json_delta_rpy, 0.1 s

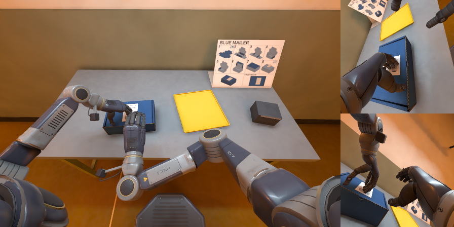R 406 145 186, 85 2 -53, 53 7 85, 70, tips 15 4 125, 21 89 126, 4 89 125, -13 90 121, -28 91 109. L 491 249 94, -5 6 -100, -51 86 8, 63, tips 15 -8 125, 21 -86 125, 4 -84 124, -13 -87 121, -27 -89 109. Base. Head 0 53. Camera 105 1 657, 61 0 -80, 0 -100 0

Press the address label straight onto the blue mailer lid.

{"left": {"grip": 0.68, "thumb": {"thumb_x": -0.1, "thumb_y": 1.0, "thumb_z": 0.0}, "middle": {"middle_x": -0.2, "middle_y": -1.6, "middle_z": 0.7}, "little": {"little_x": 0.1, "little_y": -1.0, "little_z": -0.2}}}
